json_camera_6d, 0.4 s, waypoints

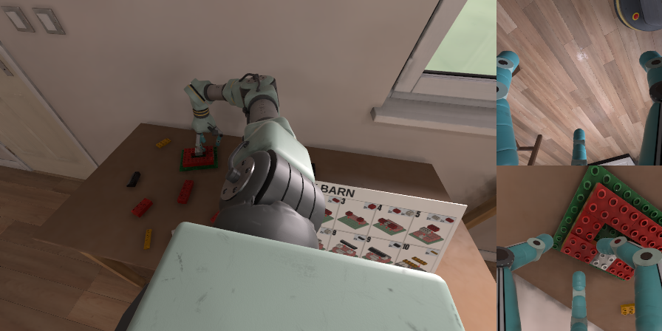R -178 -93 884, -1 68 73, -99 9 -10, 55, tips 0 -43 147, 28 16 146, -28 16 147. L -155 704 -221, 0 68 73, 21 -72 66, 142, tips 0 82 147, 71 -41 147, -71 -41 147. Base. Head -78 47. Camera 1402, 0 -68 -73
{"right": {"position": [-0.178, -0.093, 0.884], "rotation": [0.134, 0.727, -0.674, -0.991, 0.094, -0.097], "gripper": 0.055, "thumb": [0.000, -0.043, 0.147], "index": [0.028, 0.016, 0.146], "middle": [-0.028, 0.016, 0.147]}, "left": {"position": [-0.155, 0.704, -0.221], "rotation": [-0.977, -0.157, 0.145, 0.214, -0.717, 0.663], "gripper": 0.142, "thumb": [0.000, 0.082, 0.147], "index": [0.071, -0.041, 0.147], "middle": [-0.071, -0.041, 0.147]}, "base": [0.000, 0.000, 0.000], "head": [-1.357, 0.824]}

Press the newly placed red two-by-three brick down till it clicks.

{"right": {"position": [-0.178, -0.093, 0.883], "rotation": [0.135, 0.727, -0.674, -0.991, 0.094, -0.097], "gripper": 0.039, "thumb": [0.000, -0.035, 0.151], "index": [0.022, 0.012, 0.148], "middle": [-0.021, 0.013, 0.149]}, "left": {"position": [-0.155, 0.704, -0.221], "rotation": [-0.977, -0.157, 0.145, 0.214, -0.717, 0.663], "gripper": 0.142, "thumb": [0.000, 0.082, 0.147], "index": [0.071, -0.041, 0.147], "middle": [-0.071, -0.041, 0.147]}, "base": [0.000, 0.000, 0.001], "head": [-1.357, 0.824]}
